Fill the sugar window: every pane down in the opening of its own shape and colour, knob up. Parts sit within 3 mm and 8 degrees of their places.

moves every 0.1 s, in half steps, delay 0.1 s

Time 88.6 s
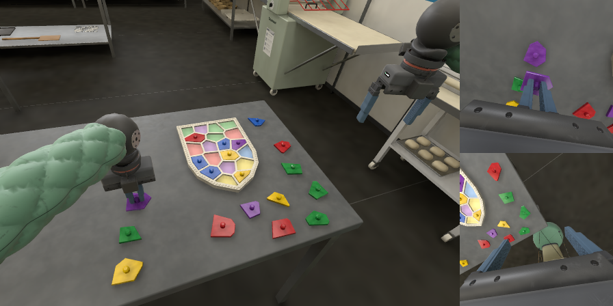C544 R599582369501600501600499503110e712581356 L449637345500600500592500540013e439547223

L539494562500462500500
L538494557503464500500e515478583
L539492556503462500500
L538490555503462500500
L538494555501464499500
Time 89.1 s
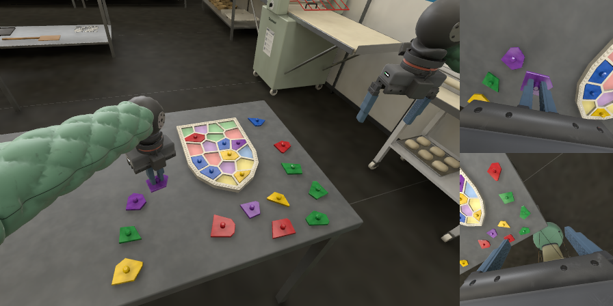C544 R599582369501600501600499503110e712581356 L459637361499600500573500569013e443540241

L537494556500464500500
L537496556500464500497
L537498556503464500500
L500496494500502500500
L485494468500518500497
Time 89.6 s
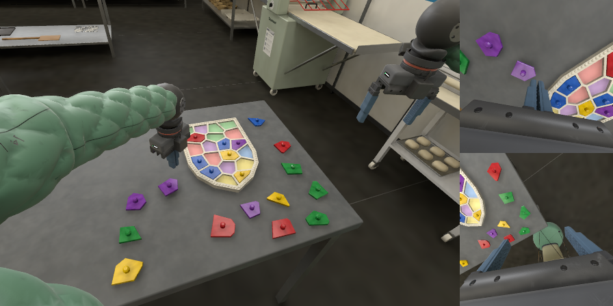C544 R599582369501600500600499503110e711581356 L466637372499600499554501584001e449535254

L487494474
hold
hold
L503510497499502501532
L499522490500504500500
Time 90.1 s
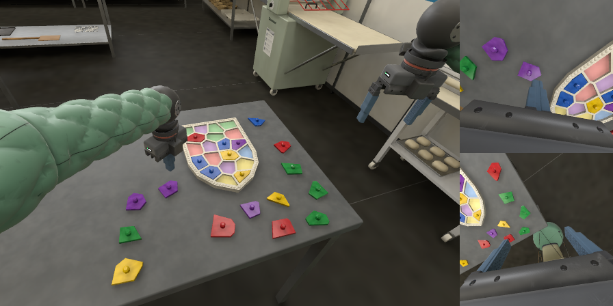C544 R599582369501600501600499502110e712581356 L464637370499600499559501581000e448537252

L495528483500508500500
L494524481500510500500e492516509
L495524483500510500500
L498526483500510500500
L498526489
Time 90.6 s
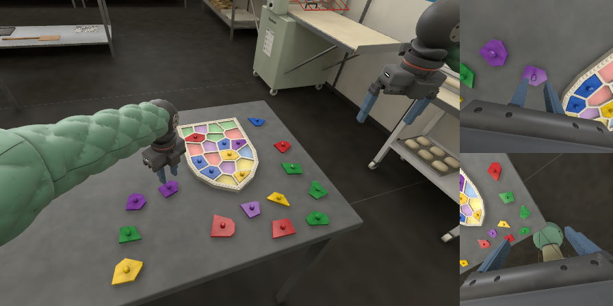C544 R599582369501600501600499503110e712581356 L463645366500600499565501576032e445540250

L499528493501504501500
L500526497
L500524497
L500518497
L502514496
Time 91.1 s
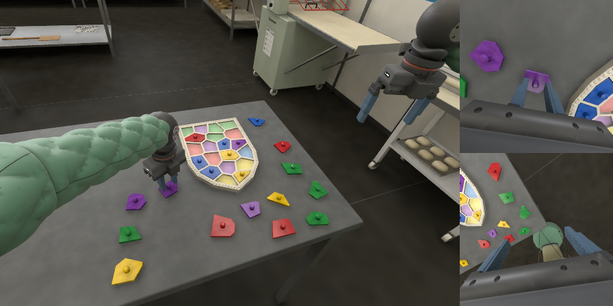C544 R599582369501600501600499503110e712581356 L462653365499600500566501575032e443543251

hold
L503500497
hold
hold
L500496497500500500476
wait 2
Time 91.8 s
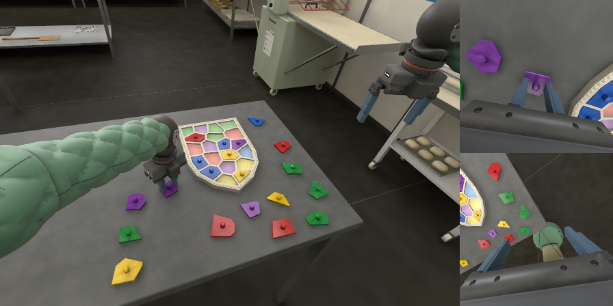C544 R599582369501600501600499503110e712581356 L462654365499600500566501575026e443544251

L503496497
hold
hold
hold
L504478499500500500504
L505460503500496500500e511486515
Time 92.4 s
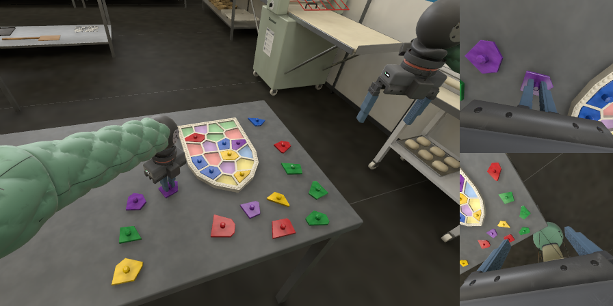C544 R599582369501600501600499503110e712581356 L462653365499600500566501575013e443544251

L515448519500486500500
L526450538500476500500
L535460552500468500500
L537472556500466500500
L535478557501464501500
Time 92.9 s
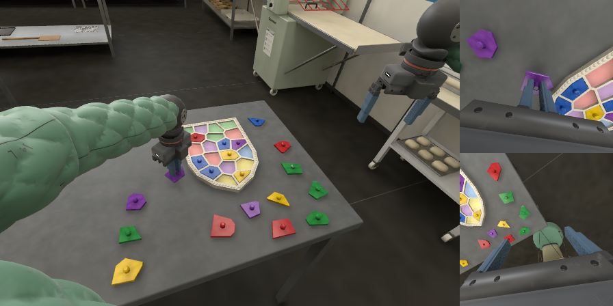C544 R599582369501600501600499503110e712581356 L469643375500600499549501587013e451535261

L537480556503464500500
L537482556501464499500e549480579
L537486556501464499500e537500577
L535488557501464501500e522518572
L531494556501464501500e509532567
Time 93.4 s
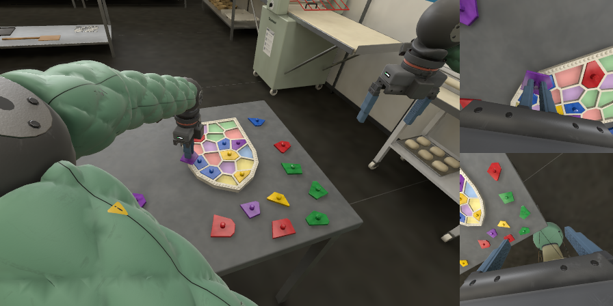C544 R599582369501600501600499503110e711581356 L478640391499600499518501598013e460532276

L532494554500464500500e505540565
L535498552501464499500e504546564
L538502552503464500500e511540566
L538506552501464501500e516538569
L535510552500466500500e527532572
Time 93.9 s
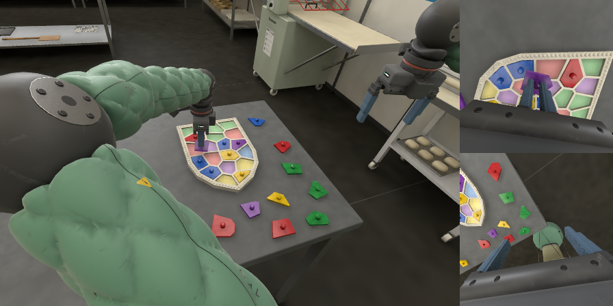C544 R599582369501600501600499503110e711581356 L486641405499600499485501599013e462539289

L530518546501470499500e523536568
L522524534503478500500e508544554
L512530519501486501500e505542544
L505526506
L504518499
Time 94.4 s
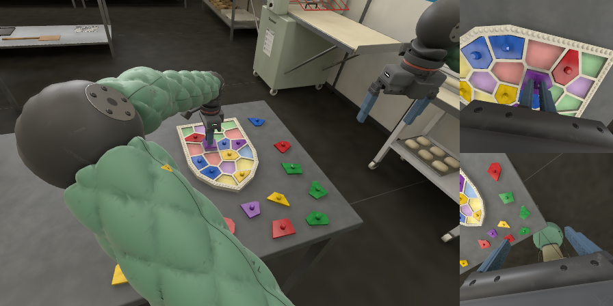C544 R599582369501600501600499503110e711581356 L491648414499600499468500595013e464546298

L503508497
hold
hold
hold
hold
hold
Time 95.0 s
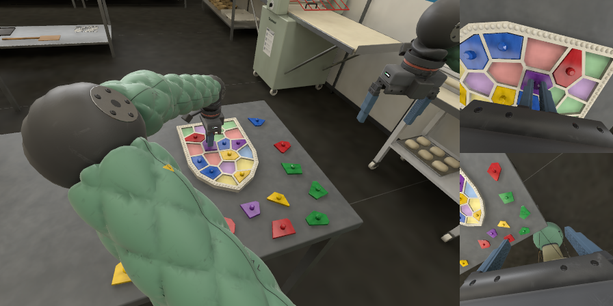C544 R599582369501600501600499503110e711581356 L491650414499600500468500595013e464546298

hold
L502496496
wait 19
L503498497
L503500497
L503502497
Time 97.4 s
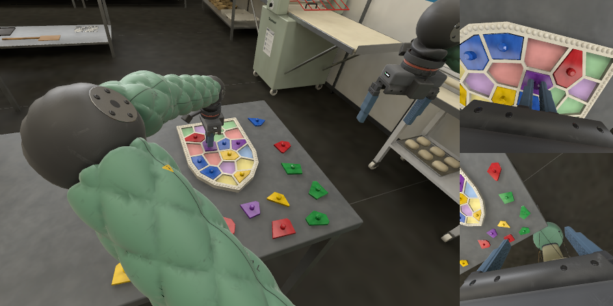C544 R599582369501600501600499503110e711581356 L491650413499600500468500595013e464546298

hold
L503500497
hold
L501498499
L501498499
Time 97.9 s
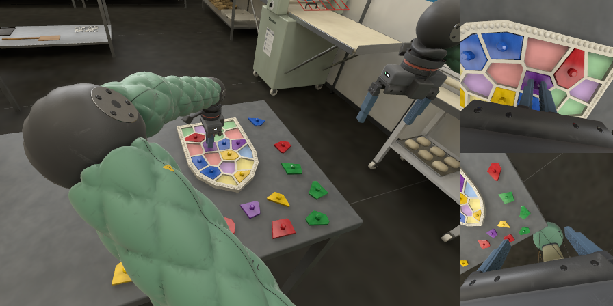C544 R599582369501600501600499503110e711581356 L491651413499600500468500595013e464547298

hold
hold
L503498497500500500519
hold
hold
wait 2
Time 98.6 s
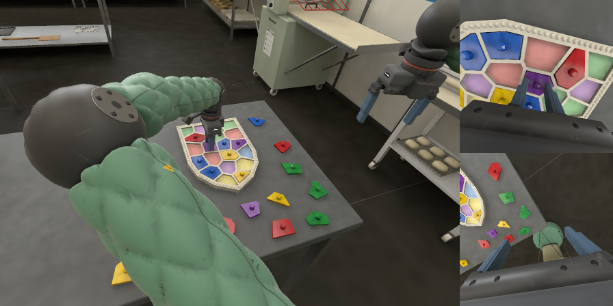C544 R599582369501600501600499503110e711581356 L491651413500600500468500595032e464547299

hold
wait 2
Le514502522
Le530484524
Le544472528
Le549470531
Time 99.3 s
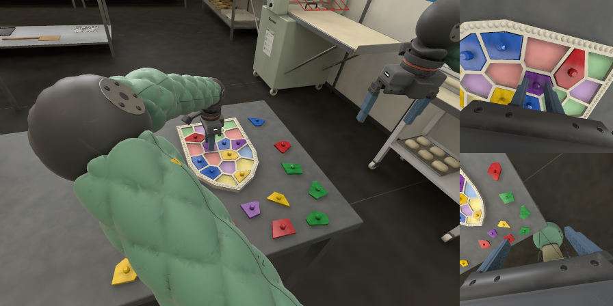C544 R599582369501600501600499503110e711581356 L491652413500600500468500595032e468542300

Le542478529
hold
hold
hold
L500476494e494516508
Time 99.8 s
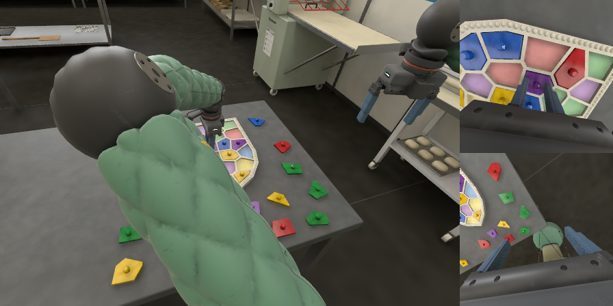C544 R599582369501600501600499503110e711581356 L491651413500600500468500595032e472537301

L499456487e474524491
L488448463500506500500e444536464
L477454435500512500500e435530443
L468464413500516500500
L466472405500520500500
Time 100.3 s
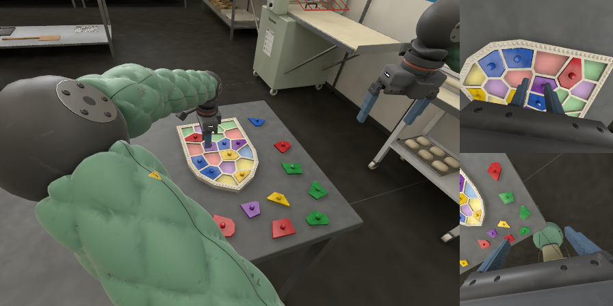C544 R598582369501600501600499503110e711581356 L487641402500600500475500597032e458541285

L466482402500520500500
L466484402500520500500e452516422
L463486399499518501500e460510420
L462488397497518500500e461516417
L462490397497520500500
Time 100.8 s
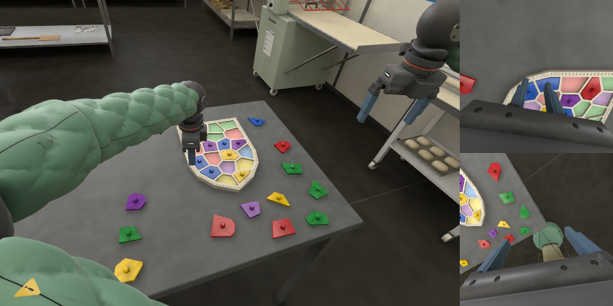C544 R599582369501600501600499503110e711581356 L477638377500600501492499600032e445544259

L463492399499520501500
L465496407499518501500
L469498415499516501500
L472498423499514501500e481526437
L473500422499514501500e505482439
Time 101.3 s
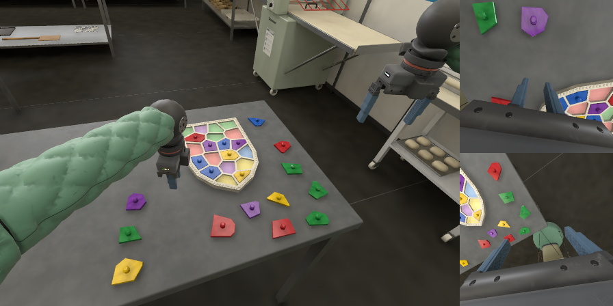C544 R599582369501600501600499503110e712581356 L468638354500600501508499600032e434556234

L475498421497514500500e526440445
L471498413499516501500e543414443
L467500406500518500500e539430436
L464504400500518500500e522468426
L459508397500518500500e514492420
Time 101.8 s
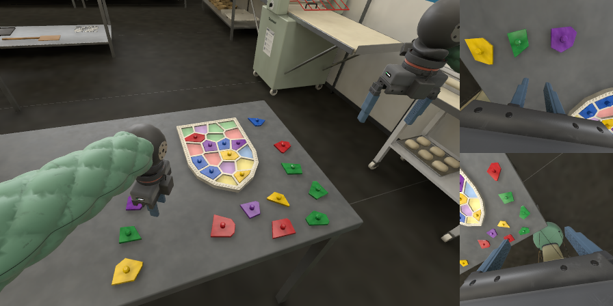C544 R599582369501600501600499503110e712581356 L460639331500600501523499597032e443539213

L460514401499518501500e513498427
L463520404499518501500e515498433
L471524411497518500500e514498444
L477528424497514500500
L483534445499510501500
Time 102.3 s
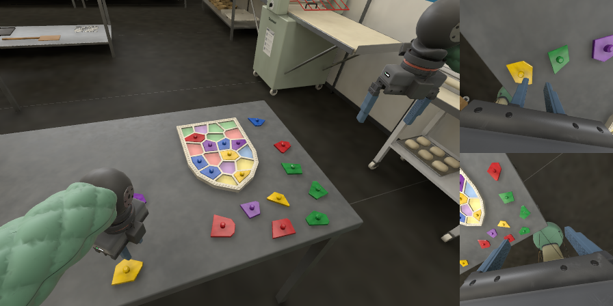C544 R599582369501600501600499503110e712581356 L451645308500600500538500593032e449537193

L489536467500506500500
L495532483
L499526493
L502516496
hold
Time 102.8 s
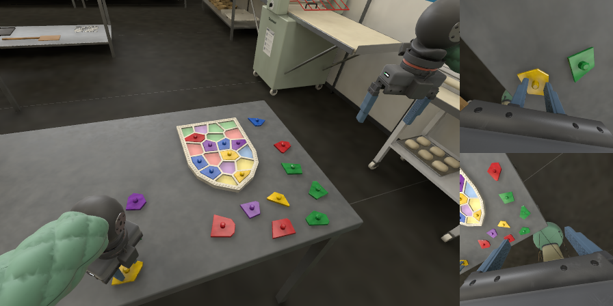C544 R599582369501600501600499503110e711581356 L449654304501600500540500592032e448539191

L503498497
hold
L501498499500500500476
hold
hold
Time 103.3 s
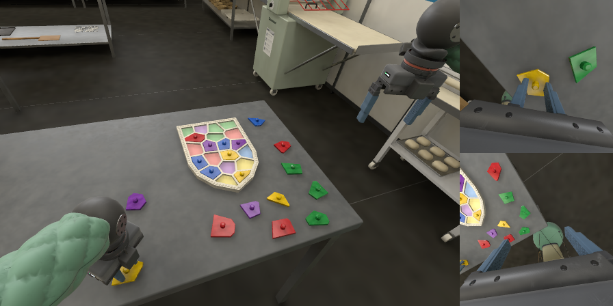C544 R599582369501600501600499503110e711581356 L449654303500600500540500592028e448539191

hold
L503498497
hold
hold
L503498497500500500504
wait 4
L501494499
L503488497
L503480497
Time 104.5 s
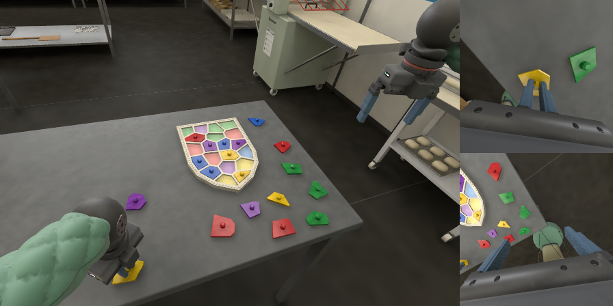C544 R599582369501600501600499503110e712581356 L449654304500600500540500592013e448538191

L504474499
L512470511
L524466524
L543466548
L559466568500502500500
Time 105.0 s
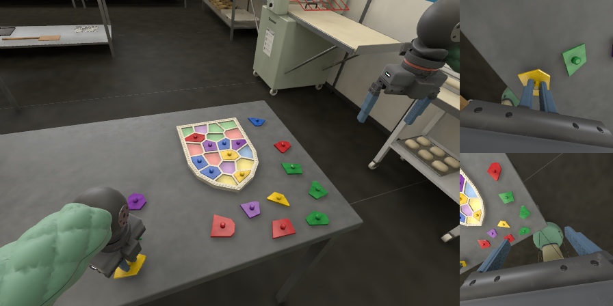C544 R599582369501600501600499503110e712581356 L452647307500600500540500592013e448538194

L566472580
L566476580e465528590
L568480579e468528596
L568482579e472530600
L565486573503502500500e475532598
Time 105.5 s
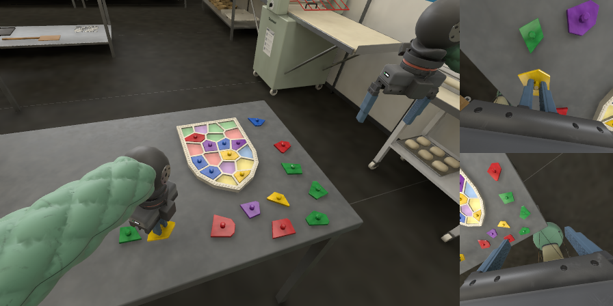C544 R599582369501600501600499503110e711581356 L469641328500600499541501591013e441543215

L561490569e472546592
L560490567
L556492565
L557488567
L564490572
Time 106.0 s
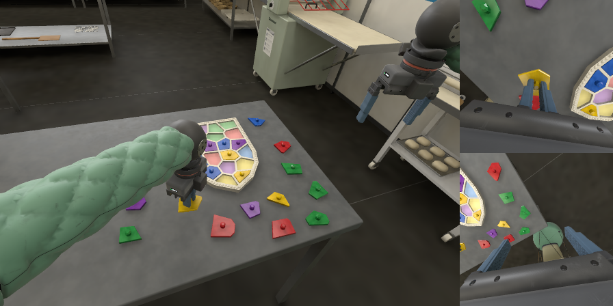C544 R599582369501600501600499503110e712581356 L484639347500600500542500591013e439546237

L567492577
L571496582501502499500
L575496583
L572498580e550482616
L571500579e552488615
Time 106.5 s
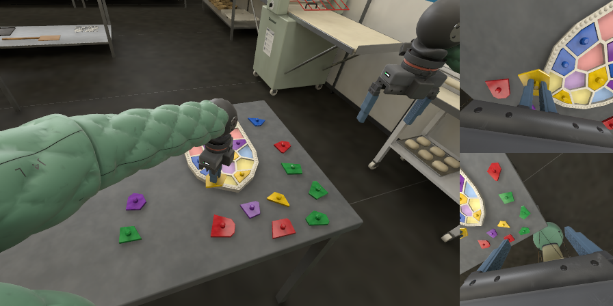C544 R599582369501600501600499503110e711581356 L502639368500600500542500591013e451537264

L571504579500502500500
L571506579
L564512572e553508601
L553518562e528534588
L537522542e515538567
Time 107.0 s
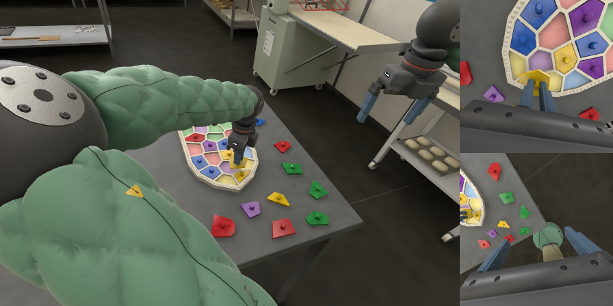C544 R599582369501600501600499503110e711581356 L519641388499600499543501590013e463536287

L524524527
L513524512
L508520503
L503512497
hold
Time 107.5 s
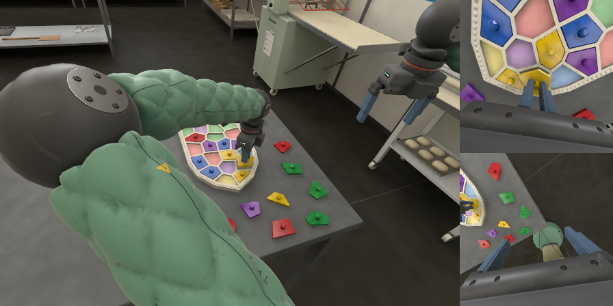C544 R599582369501600501600499503110e711581356 L523648393500600500543500590013e465539293

hold
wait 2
L501498499
L501500499
L500502497
L500502497
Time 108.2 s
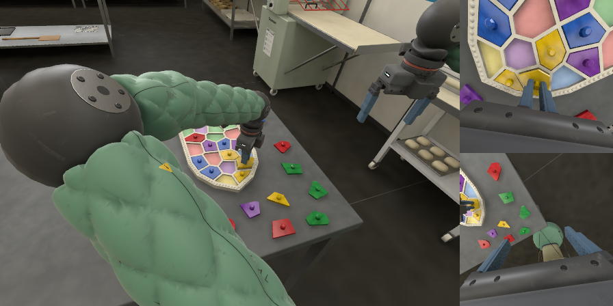C544 R599582369501600501600499503110e711581356 L523649393500600500543500590013e465539294

L500502497
L501502499
L503502497
L503502497
L503502497
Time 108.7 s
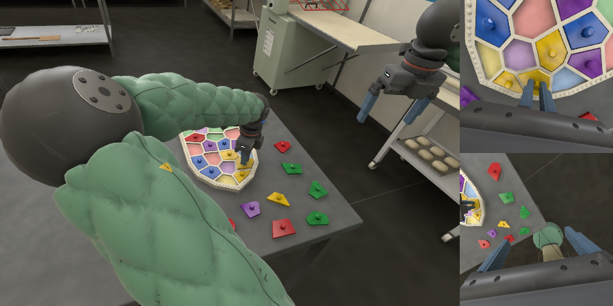C544 R599582369501600501600499503110e711581356 L523651393500600500543500590013e465540294

L501502499
L500502497
L500500497
L503500497
L503500497
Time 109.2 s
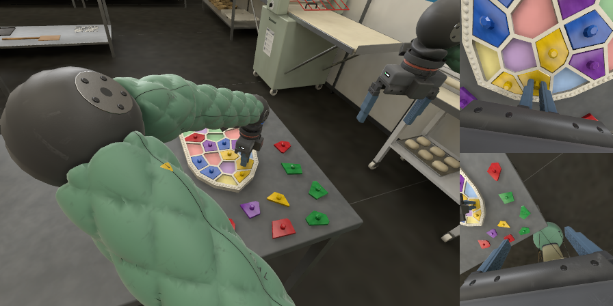C544 R599582369501600501600499503110e711581356 L523652393500600500543500590013e465540294

hold
L501496499
hold
hold
L502496496
hold
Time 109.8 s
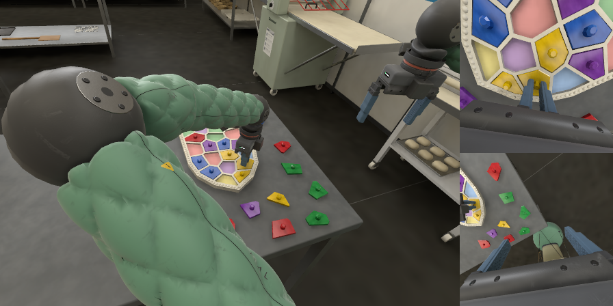C544 R599582369501600501600499503110e711581356 L523652393500600500543500590013e465540294

hold
L501496499500500500519
hold
hold
hold
hold
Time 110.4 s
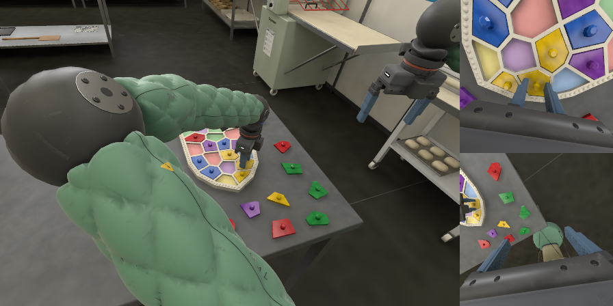C544 R599582369501600501600499503110e711581356 L523652393500600500543500590032e465540294

hold
L500480494
L495460488
L476450473501494501500
L452454455501486501500
L431466441500482500500
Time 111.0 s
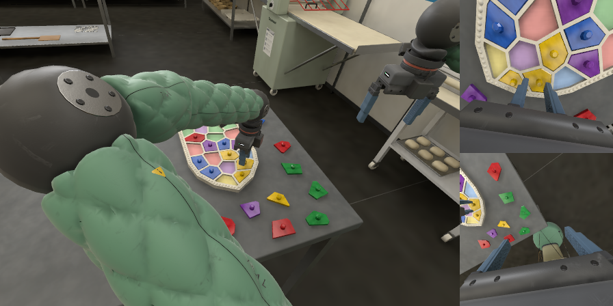C544 R599582369501600501600499503110e711581356 L519645390499600500540500592032e461538285

L423476435500482500500
L420482435500480500500
L423484435500480500500
L424486431499480501500
L423488426499480501500
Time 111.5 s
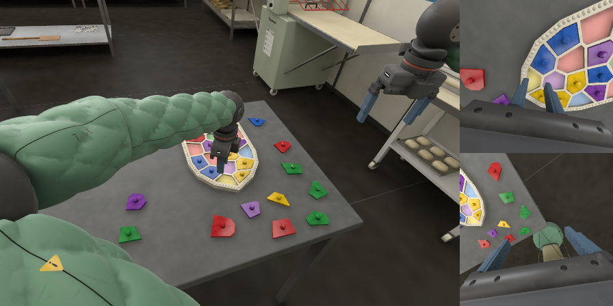C544 R599582369501600501600499503110e711581356 L499640373500600501524499597032e446543262

L423490426499480501500
L423492426499480501500
L424494431499480501500
L429496435499482501500
L431498438499482501500e477538435
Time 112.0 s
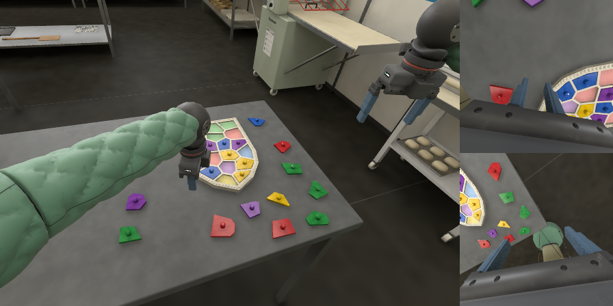C544 R599582369501600501600499503110e712581356 L479639355500600500507500600032e434556237

L431500441499482501500e500488441
L431502441500482503500e521448449
L427502437500482503500e520454444
L423508432499482501500e513478443
L419514430499480501500
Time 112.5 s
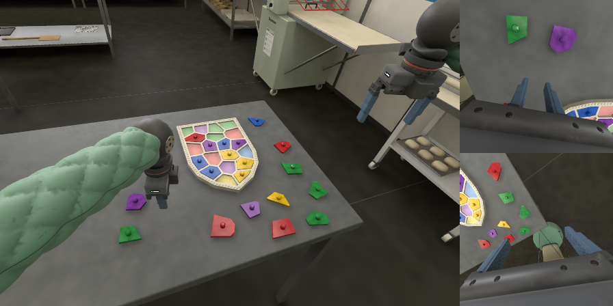C544 R599582369501600501600499502110e712581356 L461641340500600500490500600032e437549218

L425520438500482500500
L435524445500484500500
L453530459499488501500
L473532473499492501500
L491532487
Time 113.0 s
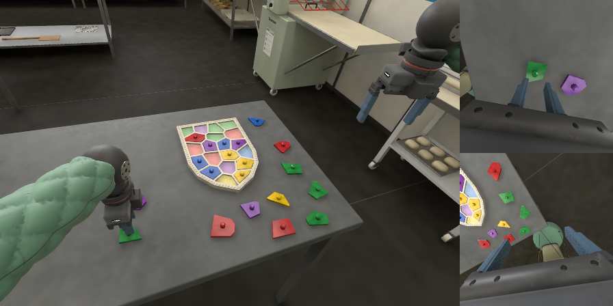C544 R599582369501600501600499503110e712581356 L444648327500600500477500597032e440547208

L497528494
L500518497
L503506497
L503498497
hold
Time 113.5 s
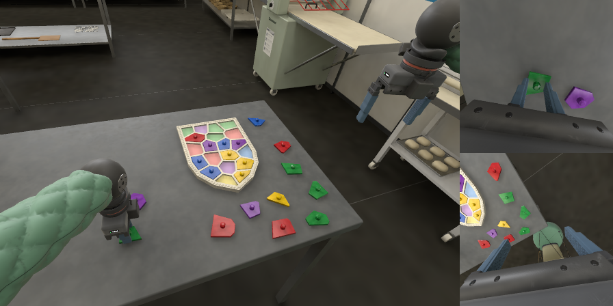C544 R599582369501600501600499503110e712581356 L443654326500600500476500597032e439548209

hold
hold
hold
L503496500
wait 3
L503498497
L503500497501500501477
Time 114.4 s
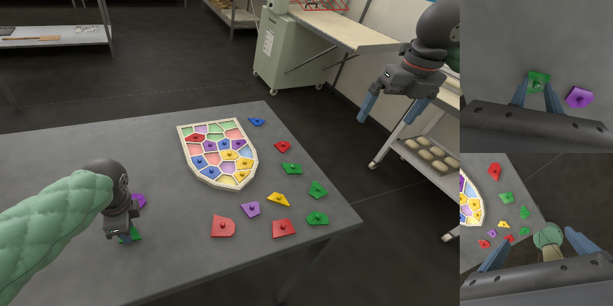C544 R599582369501600501600499503110e712581356 L443653326500600500476500597032e439548209

hold
hold
hold
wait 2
L501494499500500500495
L501488499500500500504
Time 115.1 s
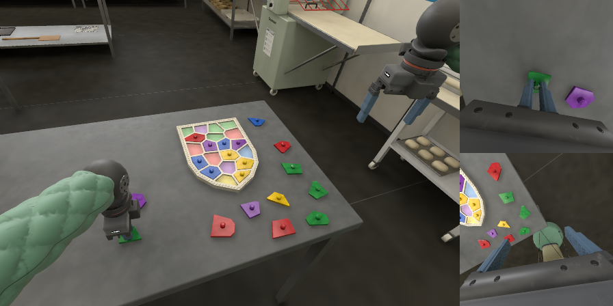C544 R599582369501600501600499503110e712581356 L443654326500600500476500597013e439548209

L501480499
L504474502
L506468516500506500500
L508466533500514500500
L513468556500524500500
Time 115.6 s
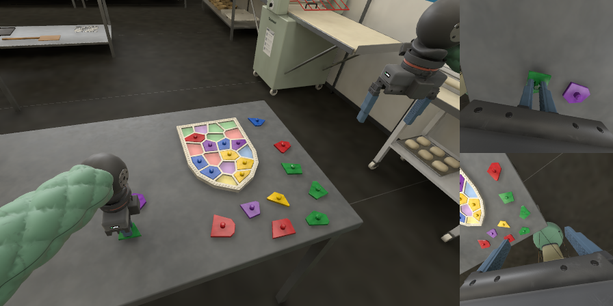C544 R599582369501600501600499502110e712581356 L444648329500600500479500598013e438549210

L517474573500530500500e469552571
L520478582500532500500e469558582
L524482581500532500500
L523484573503528500500e470574575
L519486563503526500500e479558570
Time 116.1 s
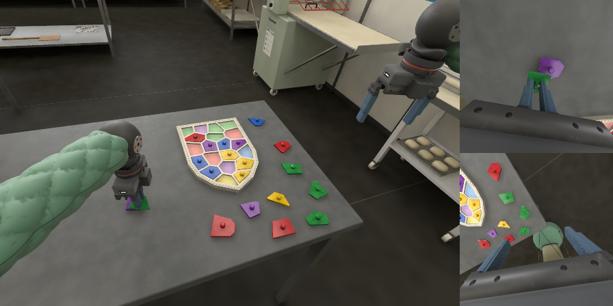C544 R599582369501600501600499503110e712581356 L448643348500600499505501600013e432562227

L515486559503526500500
L516486560500526500500e514478582
L519488563500526500500e533440591
L522488572501528501500e539438597
L521490578503532500500e534460598
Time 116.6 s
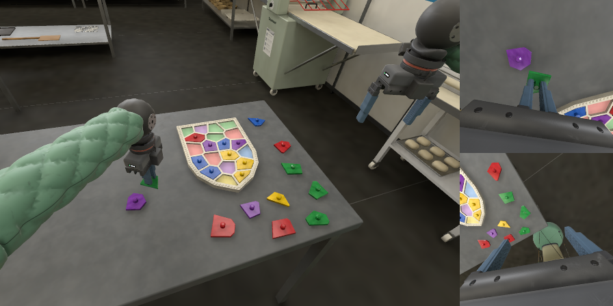C544 R599582369501600501600499503110e712581356 L452641365500600499529501596013e435556245

L520490582501534499500
L521490589501536499500
L522492590503536500500
L525492588503536500500
L525490588501536501500
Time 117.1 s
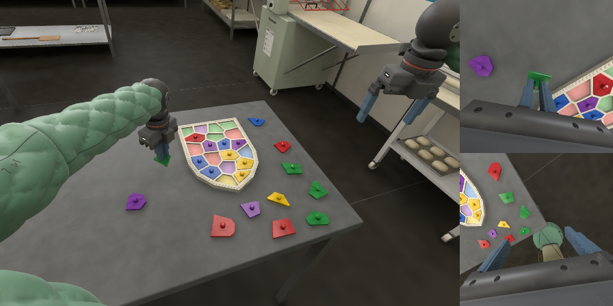C544 R599582369501600501600499503110e712581356 L457640388500600500557500582013e444551268

L524494586501534501500
L524498586503534500500
L524500583501536499500
L522500582500536500500
L522502582501534501500
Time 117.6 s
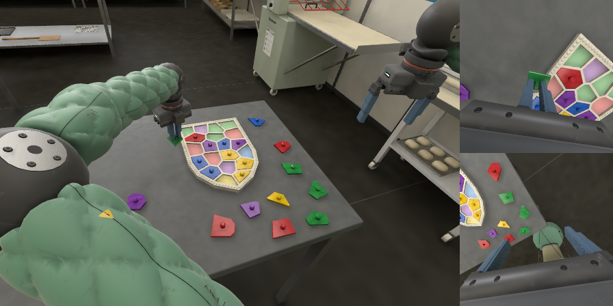C544 R599582369501600501600499503110e712581356 L463640412501600500580500560013e455552291

L523504579501532501500
L523508576503532500500
L519516561503526500500
L513522545501520501500
L507524526501512501500
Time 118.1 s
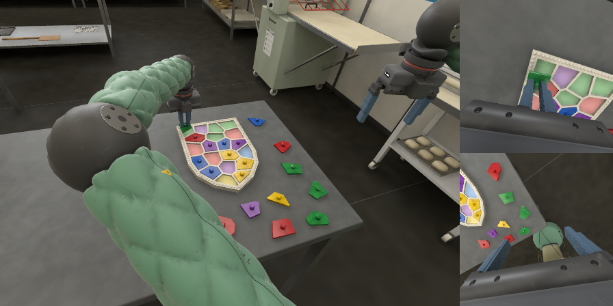C544 R599582369501600501600499503110e711581356 L468644431500600500593500536013e464558307

L505522512
L503514500
L502504496
L502498496
hold
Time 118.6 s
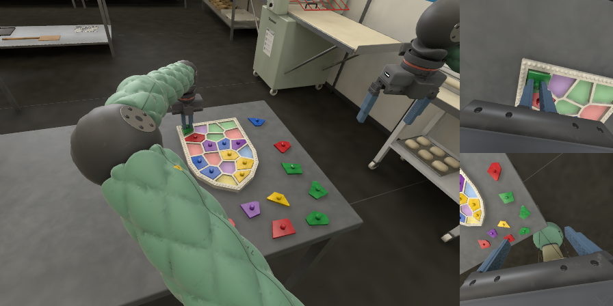C544 R599582369501600501600499503110e712580356 L468648434500600501594500533013e465560310

hold
L500498497
L499500499
L499500499
L501500499
